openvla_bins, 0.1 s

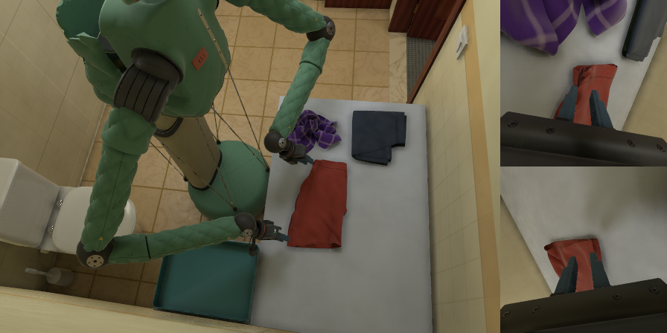R 132 283 1481, 74 35 57, -65 17 74, 22. L 243 -22 1588, 70 35 62, 69 -9 -72, 22. Base. Camera 1547, -11 -38 -92

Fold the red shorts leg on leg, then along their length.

128 122 123 135 123 137 60 127 120 124 127 120 128 60 128 128 128
